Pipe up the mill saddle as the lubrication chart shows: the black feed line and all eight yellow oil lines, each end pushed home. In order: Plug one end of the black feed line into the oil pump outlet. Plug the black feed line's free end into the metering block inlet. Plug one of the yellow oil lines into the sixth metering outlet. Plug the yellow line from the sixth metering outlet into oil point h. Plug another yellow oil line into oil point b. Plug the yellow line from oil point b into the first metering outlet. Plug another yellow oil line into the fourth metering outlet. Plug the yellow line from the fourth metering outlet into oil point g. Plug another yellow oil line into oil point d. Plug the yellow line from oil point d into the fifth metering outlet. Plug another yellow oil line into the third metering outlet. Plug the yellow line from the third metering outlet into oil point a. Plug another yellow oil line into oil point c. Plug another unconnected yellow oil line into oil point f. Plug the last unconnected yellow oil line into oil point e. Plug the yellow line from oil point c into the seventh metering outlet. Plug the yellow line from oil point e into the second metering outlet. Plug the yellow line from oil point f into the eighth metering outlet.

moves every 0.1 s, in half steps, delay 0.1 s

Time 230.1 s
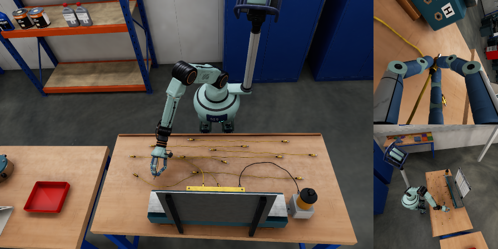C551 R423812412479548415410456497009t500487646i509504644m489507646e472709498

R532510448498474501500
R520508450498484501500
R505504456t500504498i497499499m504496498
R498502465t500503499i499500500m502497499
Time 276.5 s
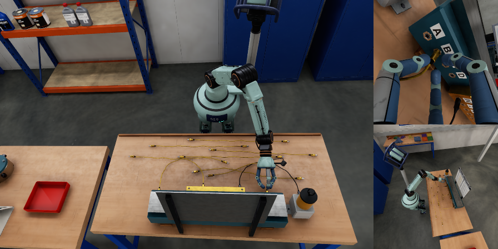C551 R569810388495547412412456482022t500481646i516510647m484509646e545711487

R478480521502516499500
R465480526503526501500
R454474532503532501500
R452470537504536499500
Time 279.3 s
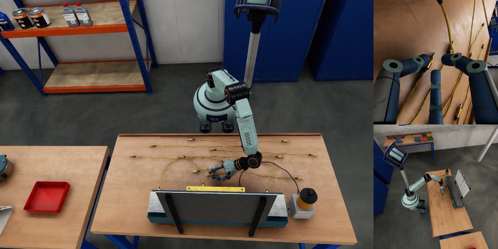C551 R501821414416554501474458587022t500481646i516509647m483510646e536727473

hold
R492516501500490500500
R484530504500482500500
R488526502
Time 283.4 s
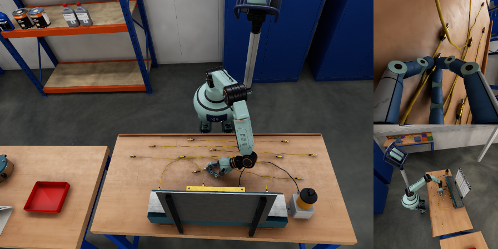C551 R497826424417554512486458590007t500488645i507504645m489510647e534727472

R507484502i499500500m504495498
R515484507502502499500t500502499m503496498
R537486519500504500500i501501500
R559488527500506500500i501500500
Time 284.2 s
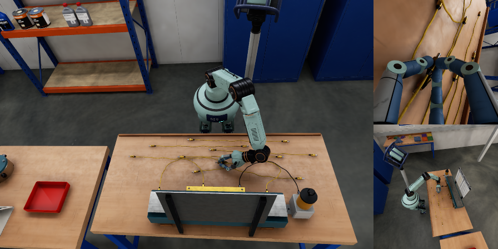C551 R516822433418555516491459591007t500487646i507504644m489509646e542724476

R521506511502504499500
R508512504
R500512500
R497512499
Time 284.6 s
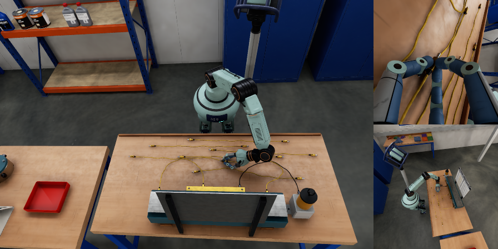C551 R520823435418555519493458590007t500487646i507504644m490509646e546726477

R497510499m501495499
R498508501
hold
Rt500503499i497500499m500494499
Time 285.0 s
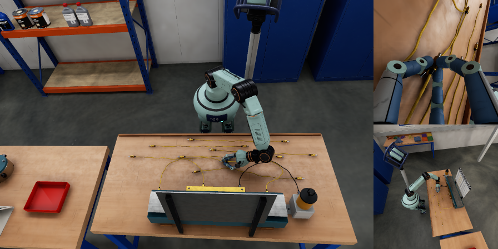C551 R520825435418554519493458590009t500487646i509504645m491509646e546727476

Ri496500499
Rt500504499i495499499m502495499
R497500499t500505498i494498498m503495498
R497490499
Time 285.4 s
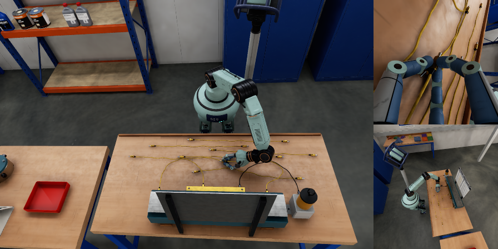C551 R520825435418554519493458590009t500487646i509505645m490509646e546727476

R498476501500498500500
R501466497499488503500t500503499i498499499m503496498
R503466497499478503500i499499499m503497498
R504474494501474502500
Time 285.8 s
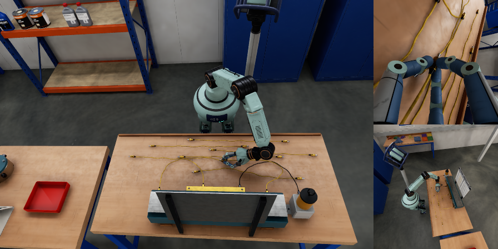C551 R520819434417554513487458590009t500486646i508505645m488508647e545723478

R505482492501470502500m503498499
R505486492499468503500t500503499m502498499
R505486492499468504500
R506486493499468504500t500502499m502498499
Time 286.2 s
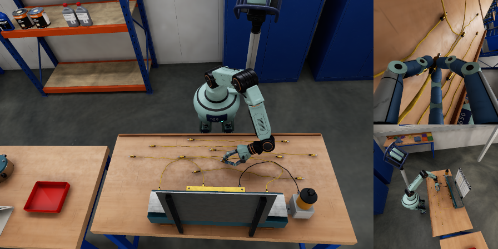C551 R521815432415552494468458585009t500486647i508505645m488508647e546716483

R504486492501468502500i500499500m502499499
R502486493501468502500i501499500
R500488494499468503500t500501499i500499500m501499499
R502488489499468503500t500502499m502498499
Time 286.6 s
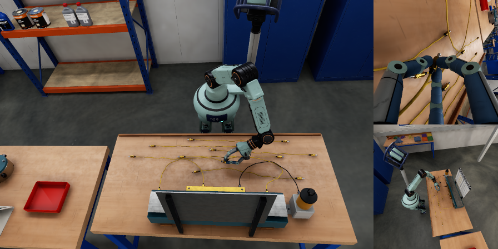C551 R522812430418550474450457575010t500486647i509505645m488509647e546710488

R505490483500468500500i498499499m503498499
R506492481500468500500t500503498i497498498m504498498
R506494481500468500500t500504498
R506494481500468500500
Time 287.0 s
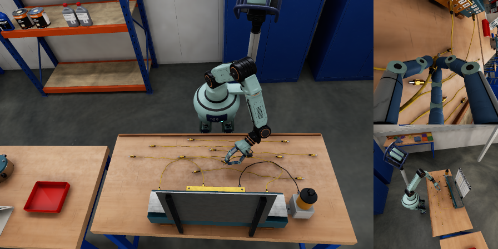C551 R523810426426550454433456561009t500486646i508504645m489509647e544705492

R505492479500468500500m504497498
R507494478500468500500
R507494478500468500500i497498499
R505494479500468500500
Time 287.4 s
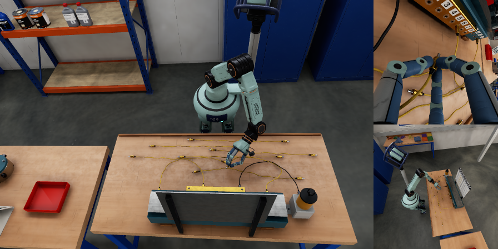C551 R525809420439550438421456543009t500487646i508504645m489509647e541702494

R503494480499468498500
R503496478497466499500i497498498
R501500478498466501500t500504499i496497498m505497498
R500506477496468501500t500505498i495497497m506497497
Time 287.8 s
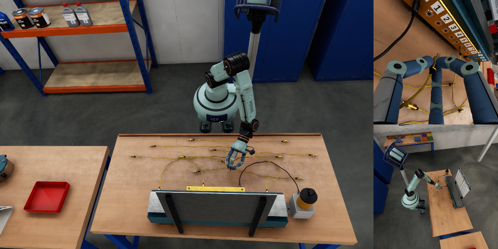C551 R526808415456549425413457522008t500487646i508504645m489509647e536699496

R499510475494468502500
R502512476494468502500i496498498m505497498
R503514473492468503500t500504498i497498498m504497498
R502516471492468501500m503497498
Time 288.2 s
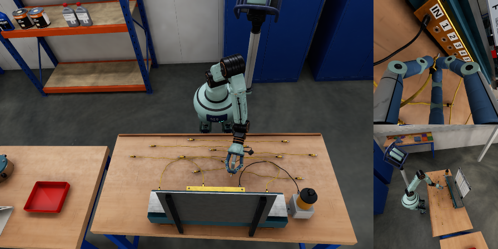C551 R527810410475546415411455503008t500487646i508504645m489509647e531700493

R501516468494472500500t500503499i498499499
R499514462496482501500i497498498
R499512458i496498498m504497498
R500510464t500503499i497498499m502498499
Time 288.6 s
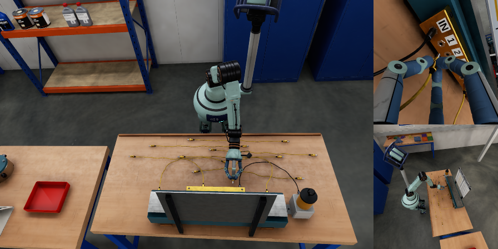C551 R527813402489542410412454490008t500487646i508504645m489509646e527704488

R497508475
R498506488i499500500m503496498
hold
Rm503496499
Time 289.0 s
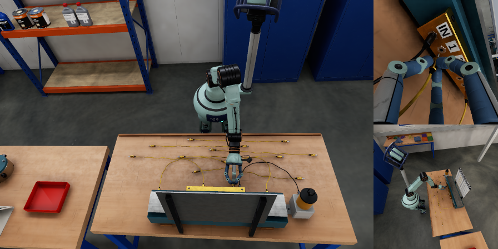C551 R527815397489542410412454490008t500487647i508504645m489509647e527707485

Rt500502499i501500500m502497499
R499500498498498501500i501501500
R499500496489494500500m501497499
R498500494483490500500
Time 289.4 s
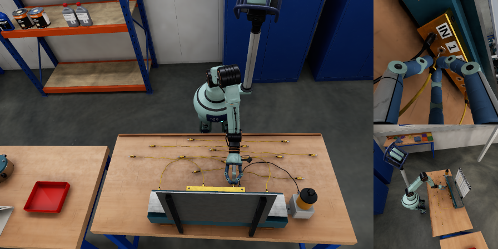C551 R527815397490541409412454489009t500486647i509505645m488508647e526708485

R499500492485492501500t500501500i500500501m501498499
R499500492t500502500m502498499
R499500492t500502499
R499502492
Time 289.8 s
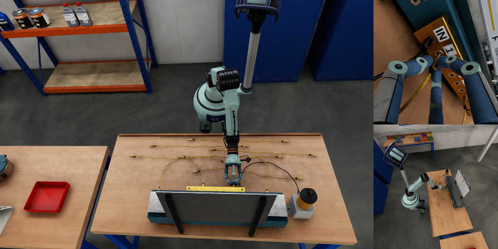C551 R527814395494533406413453489010t500486647i509505646m488508647e525711482

R500502494t500502499m502497499
R499500496
hold
hold
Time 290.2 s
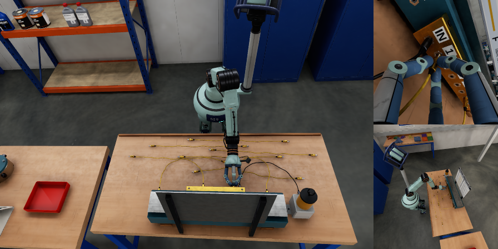C551 R527814395494533406413453489009t500487647i509505646m488507647e525711481

hold
hold
hold
hold
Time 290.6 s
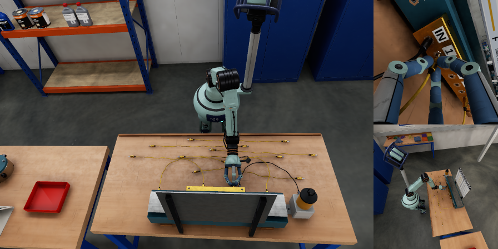C551 R527814394494533406413453489009t500487647i509505646m488507647e525711481

R502500499
R503502501t500504499i497498498m505497498
R501502502
Ri497498498
Ri497498499
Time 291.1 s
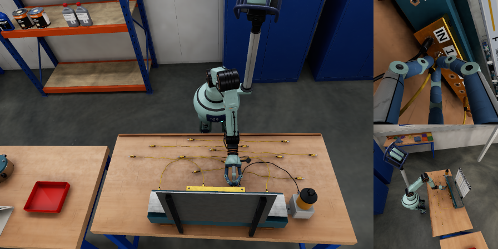C551 R527815395494533406413453489007t500488647i509505646m489507647e525711481

hold
hold
R501500497i498499499m503498498
Rt500502499i499499500m502498499
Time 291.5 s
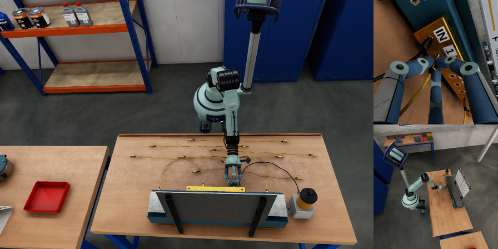C551 R527815395494533406412453489007t500488647i508505646m489507647e525711481

R502500495
R501500491i499500500
R501500491
R500500489i500500499
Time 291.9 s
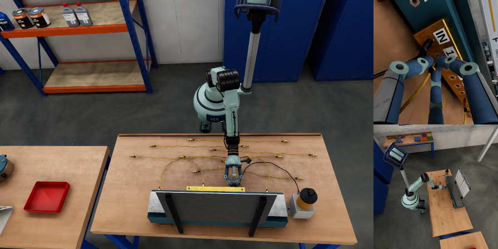C551 R528815394494533406413453489007t500488647i508505646m489507647e525712481

hold
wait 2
Rt500505498i495497498m506496497
Rt500508496i491495495m510494494
Rt500508496i491495495m511493494
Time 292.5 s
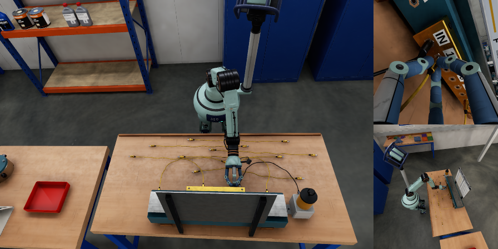C551 R528815393494533406413453489007t500488647i508505646m489507647e525712481

R499500492
hold
R499500492
R500500489
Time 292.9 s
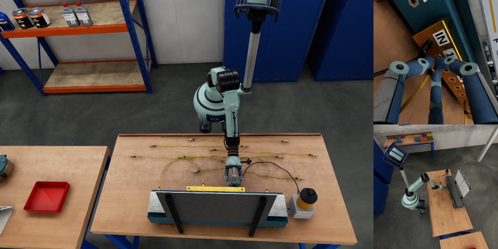C551 R527815393494533406413453489005t500489646i507504645m490507646e525712481

hold
hold
R497500492
R495500493
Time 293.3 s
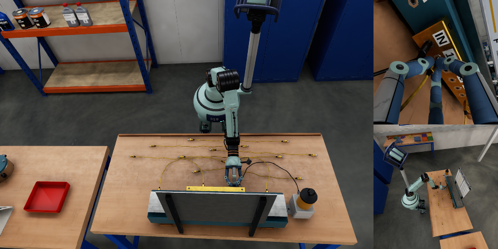C551 R528815393494534406413453489004t500489646i506504645m490507646e525712481

hold
R498500490
hold
hold
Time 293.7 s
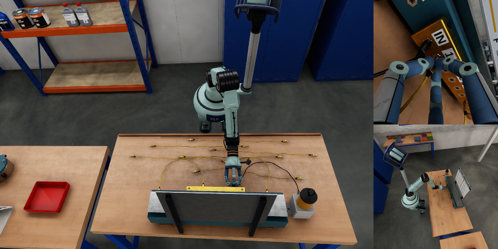C551 R527815392494533406413453489003t500489646i505503644m490507647e525712481

hold
R499500498t500506497i497498498m507493495
R499500503502500499500t500502499i502501501m501496498
R500500506508500499500t500496500i508505503m495499500
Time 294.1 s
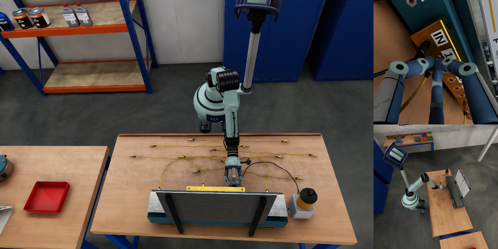C551 R527815392494534406413453489003t500489646i504502644m492508646e525712481

R501500515515500499500t500495500i510506503m493500500
R503504525519500499500t500495500i509505502m493501501
R503506526519500499500t500496500i505503501m495501501
R502504516513500500500m498500500
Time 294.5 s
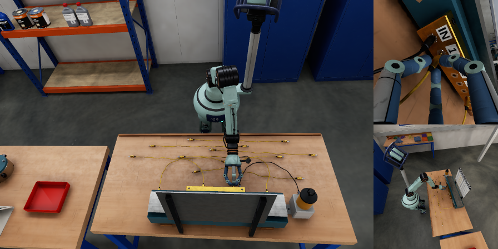C551 R527815396494544410412455484017t500483646i514508646m485509647e524708484

Rt500499500m501500500
Rt500501500m501500500
hold
R500500500t500505500i496498500m505497500
hold
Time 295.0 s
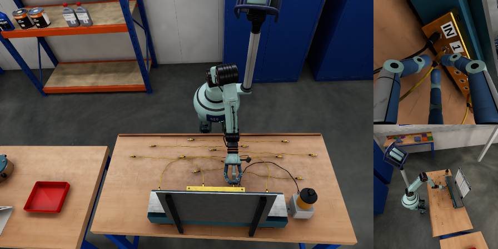C551 R527816397494547412412456482019t500483646i515509647m485509647e524706486

R502500499t500505500i495497500m505497500
Rt500501500i498499499m502499499
Rt500504498i494496497m506496497
Rt500501500i498499499m503499499
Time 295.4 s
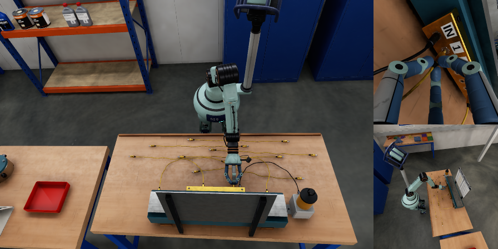C551 R528816397494547412412456482008t500487646i510506646m490506646e524706486

Rt500504498i495497497m506497497
Rt500503499
Rt500501500i497498499m503499499
Rt500501500
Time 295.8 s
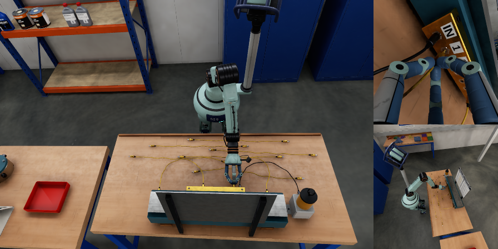C551 R527816397494547412412456482004t500490645i509505645m492504645e524706486

hold
R497496499m503498498
R497494497t500502499
R497494492i497499499
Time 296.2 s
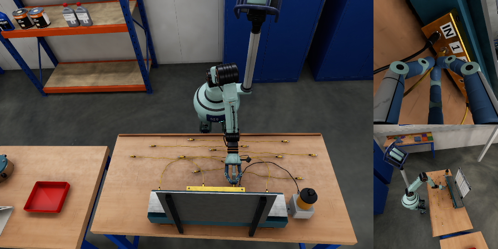C551 R527815397494547412412456482003t500489646i509504646m492504646e524706486

R498496490
R500498489i497499499m504499499
R500500489t500503499i496499498m505499498
R500500489i496498498m506498498
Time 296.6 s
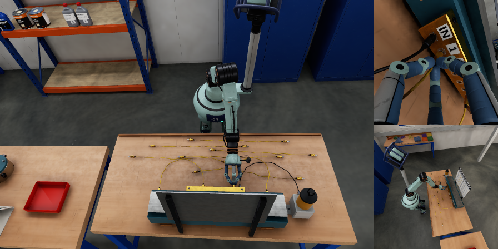C551 R527815396494547412412456482003t500490646i508504645m492503646e524706486

R500498487t500504498i495498497m506498497
R499500485i495498498
R498500484
R499500481
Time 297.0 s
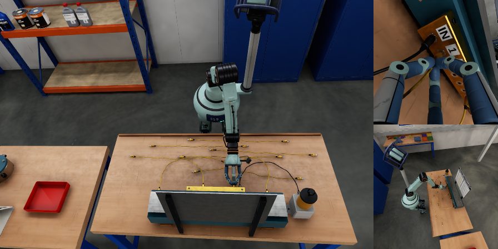C551 R527815395494547412412456482002t500490646i507503645m491502645e524706486

R499500479
R499502481
hold
hold
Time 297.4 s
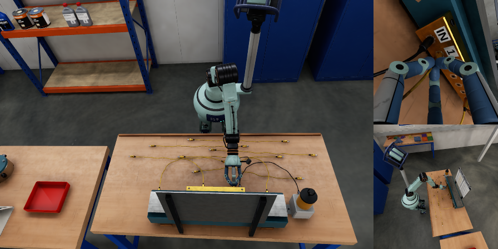C551 R527814394494547412412456482002t500490645i507503645m491502645e524706485

R499502492
R501502497
R501502502
R501502504
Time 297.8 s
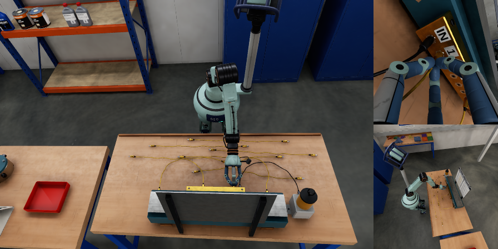C551 R527814394494547412412456482002t500490645i507504645m492503645e524706486

R501502504
R501502504t500502499i497498498m505499498
Rt500503499i496498498m506498498
hold
R499500504
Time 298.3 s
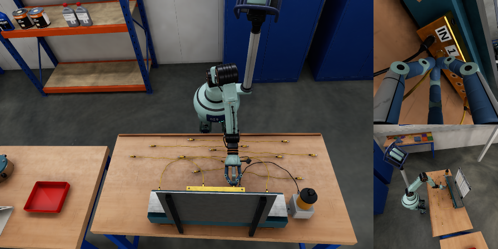C551 R527814395494547412412456482001t500491645i507504645m492503646e524706486

Ri495497497m506498497
R501500502
Rt500501499i498499498m503500498
Rt500496500i504502500m497503500
Rt500492501i508504502m493505501
Rt500493501i508505502m493505501
